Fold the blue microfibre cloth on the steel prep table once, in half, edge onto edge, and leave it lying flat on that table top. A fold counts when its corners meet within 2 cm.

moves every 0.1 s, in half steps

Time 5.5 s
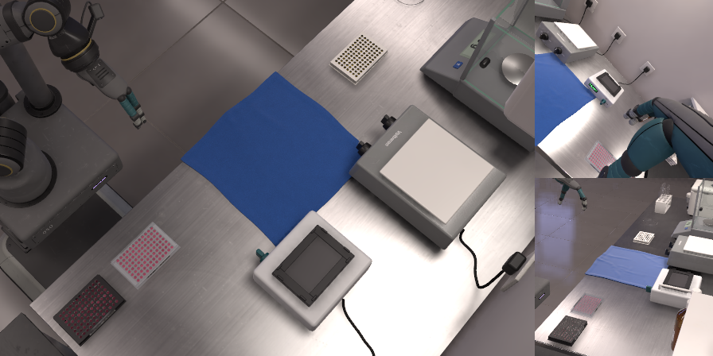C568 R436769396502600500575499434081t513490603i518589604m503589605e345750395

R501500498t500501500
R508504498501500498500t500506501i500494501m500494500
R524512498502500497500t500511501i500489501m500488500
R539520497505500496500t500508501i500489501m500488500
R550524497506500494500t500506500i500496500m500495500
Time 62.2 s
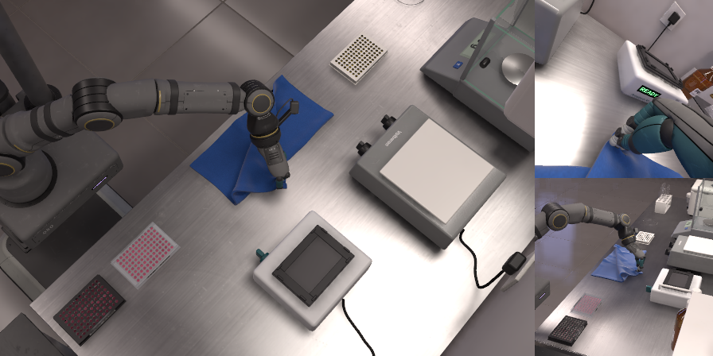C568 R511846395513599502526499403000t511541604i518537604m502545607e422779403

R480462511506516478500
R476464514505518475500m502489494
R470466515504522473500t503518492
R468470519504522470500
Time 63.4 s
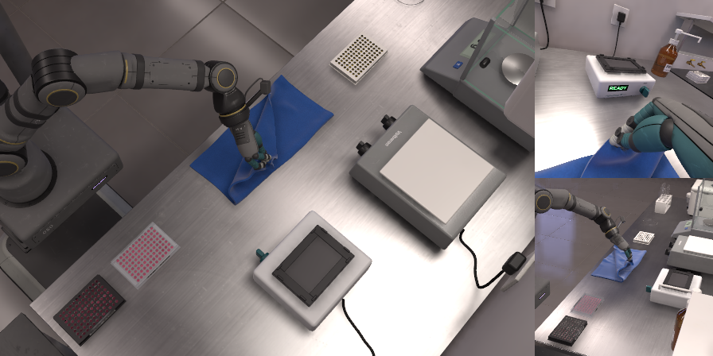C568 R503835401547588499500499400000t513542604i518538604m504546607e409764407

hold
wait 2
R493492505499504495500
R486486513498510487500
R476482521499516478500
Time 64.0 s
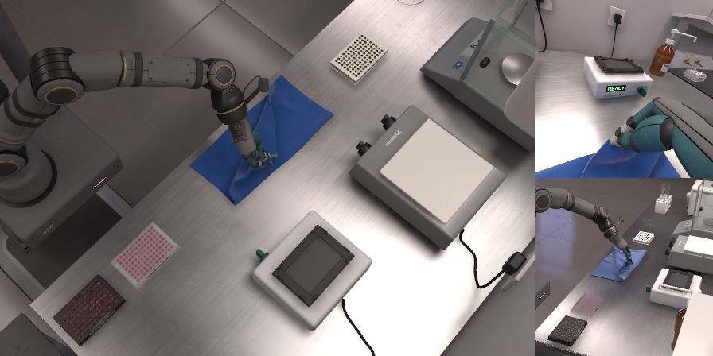C568 R502834403550586497498498400000t513542604i518538604m504546607e408763408

R469482521498520471500
R463486524497522466500
R460488525495524465500
R460492525493526464500
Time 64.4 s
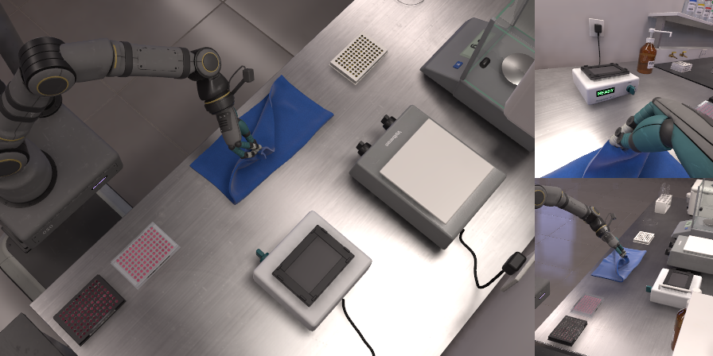C568 R498832406564576489485498401000t512541604i518538604m504545607e404761411

R461494523493526464500
R464496523491526464500e487506539
R463500520491524464500
R462504517490524466500
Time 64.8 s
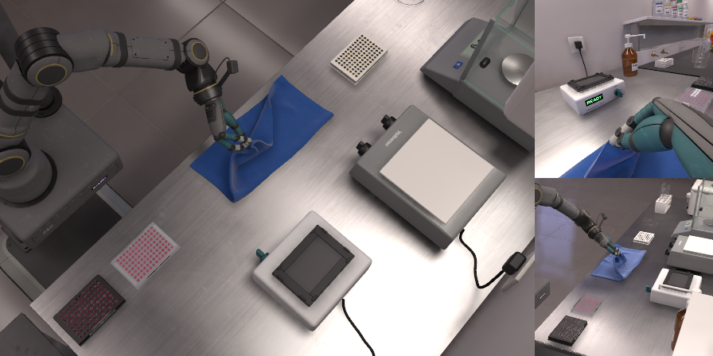C568 R493831409575561476471498404000t512541604i518538604m504545607e401761416

R458508512488524465500
R457510510487526467500
R456514504487526467500
R455516502486524469500
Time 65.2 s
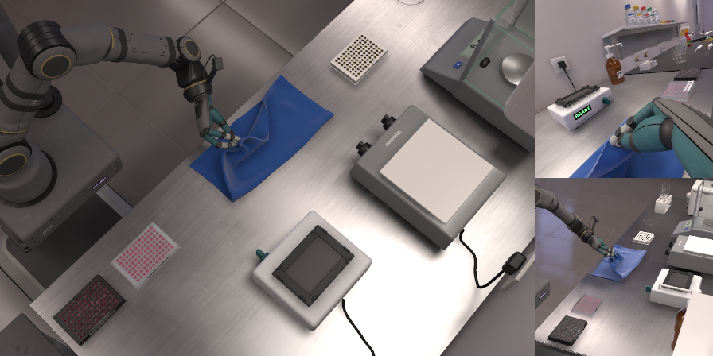C568 R488832410580547464460498408000t512541604i518538604m504545607e401763422

R454518499485524470500
R454520496484522472500
R455522494484522472500
R457522494485520475500
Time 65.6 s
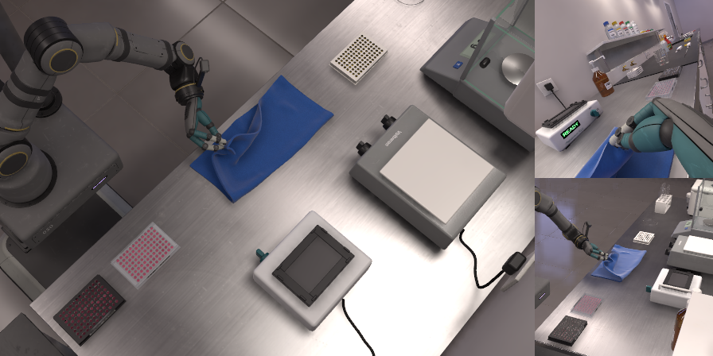C568 R480834409581529449447498415000t512541604i518538604m504545607e402768427

R464522495487518479500
R468520495490516482500
R475518495490512485500
R480514495491510488500
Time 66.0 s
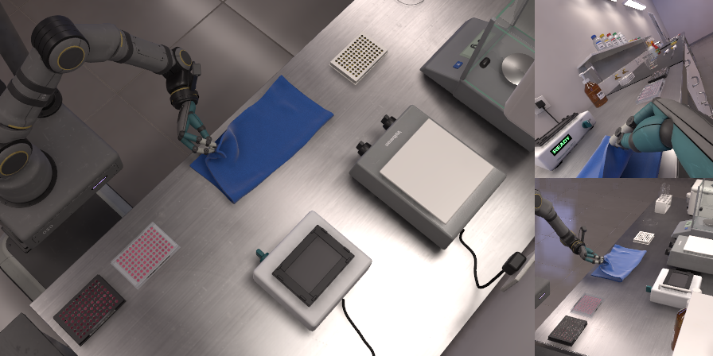C568 R475837408579517441441499420000t512541604i518538604m504545607e404772431

R485512494493508491500
R490508494
hold
hold
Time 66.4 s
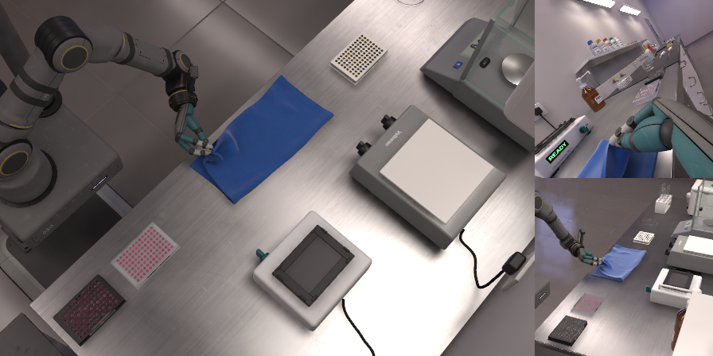C568 R474838408578513439438499421000t512541604i518538604m504545607e405774432

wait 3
R498502496498502499500
R494506494498502496500
R492510493498504496500
R492512493496504495500
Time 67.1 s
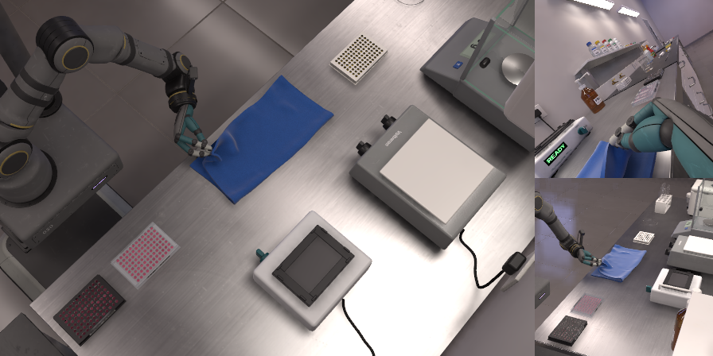C568 R473838407577512438438498422000t512541604i518538604m504545607e405775433

R492512493496504495500
R492512493496504495500
R491512492496504495500
R491512492496504495500
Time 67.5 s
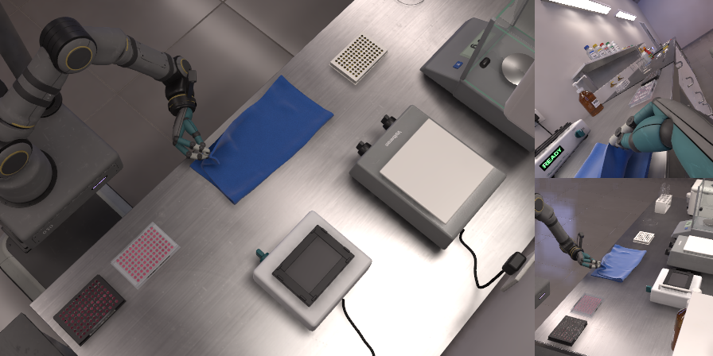C568 R472840406576509436436498423000t512541604i518538604m504545607e406777434

R491512492496504495500
R493512491498504496500
R493512491499504495500
R493512491499506495500
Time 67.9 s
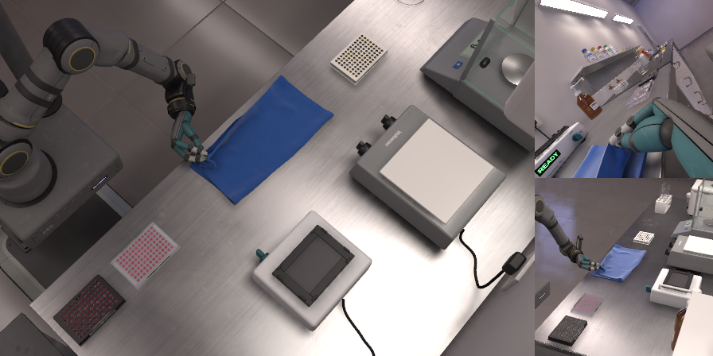C568 R470842405575505434434499425000t512541604i518538604m504545607e407779435

R493512491496506495500
R494510494
hold
hold
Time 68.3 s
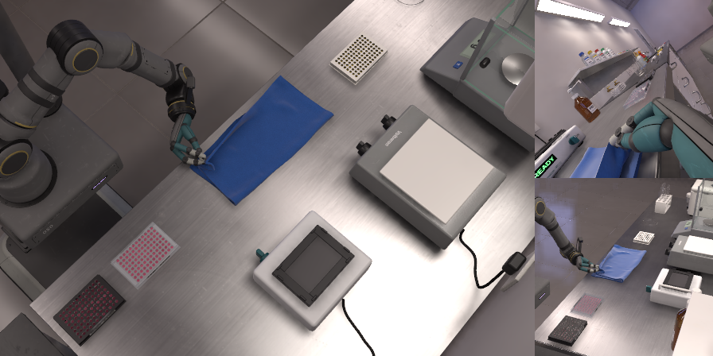C568 R470844404573503432432499427000t512541604i518538604m504545607e408782435

hold
hold
R498500499499500497500
R499502502497500494500
R498502503493500491500
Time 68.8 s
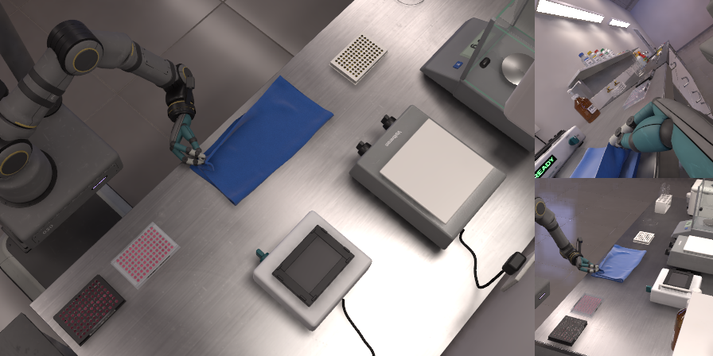C568 R469844404573501432432499427000t512541604i518538604m504545607e408782436

R500502504492500490500
R500500504495498493500
R499500502
hold
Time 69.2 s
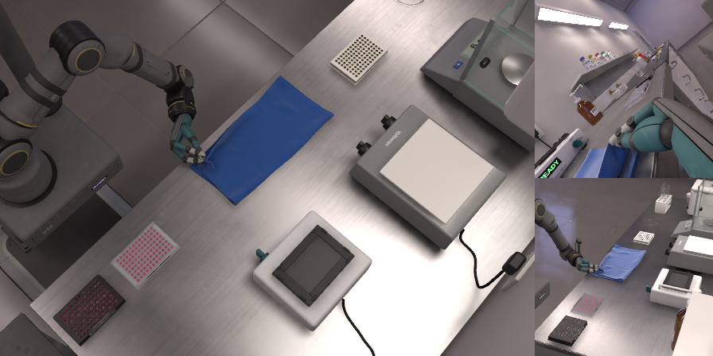C568 R469844405574496432432499426000t512541604i518538604m504545607e408784437

hold
hold
Rt502517492i498491495m499491495
Rt501503498i499501500m499500498
Rt501484501i501515502m499512499
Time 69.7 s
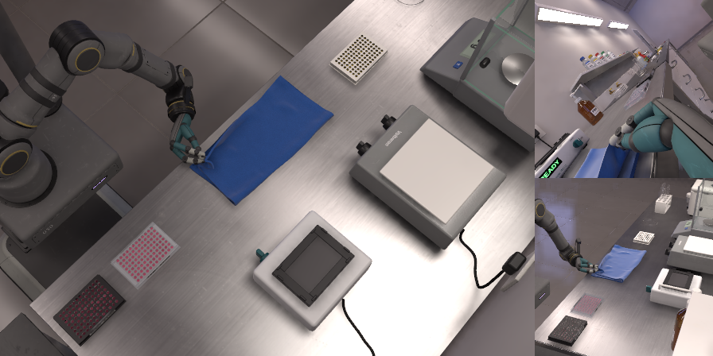C568 R469844405574496433433500426000t511542604i518538604m502545606e408784437

Rt502479501i500522501m501514499
Rt502474501i501519502m501516500
Rt501483500i499515500
hold
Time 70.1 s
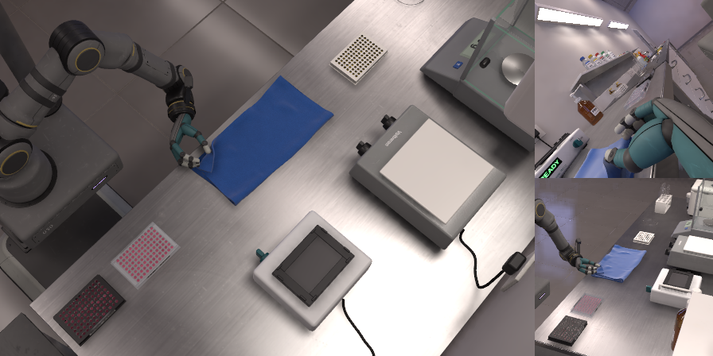C568 R469844405574496433433500426024t513522605i518557606m503559605e408784437

hold
hold
hold
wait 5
R495498501502500501500
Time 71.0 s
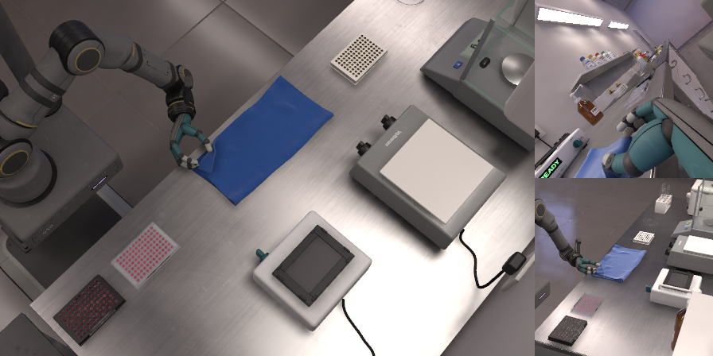C568 R469844405574496433433500426034t513516604i517562605m504563606e408784437

R490498506502500504500
R485496510504498505500
R484494512505498507500
R482492515505498507500
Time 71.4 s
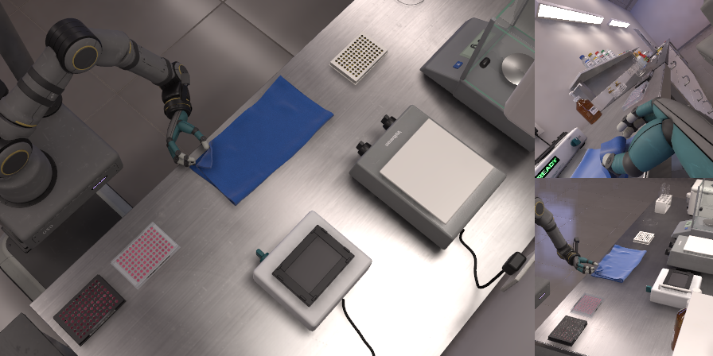C568 R467844407574499433433499426034t513516604i517562605m504563606e407782437

R481490517507498509500
R481488517507498509500
R481486517507498509500
R482482515507498509500e478472499
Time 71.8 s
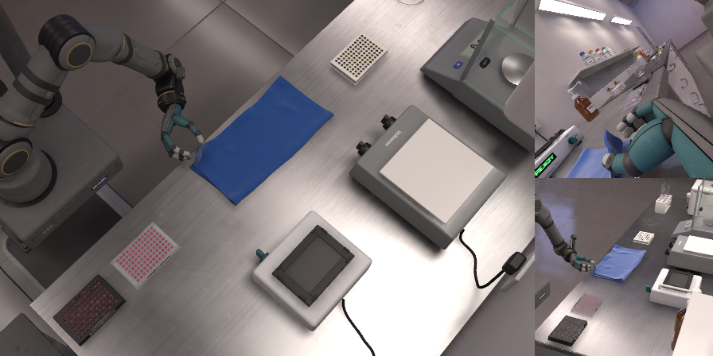C568 R464842410575505434434499425034t513516604i517562605m504563606e405779436

R480478514508498507500
R482476510508496507500
R485478510506498506500
R489480507505498507500
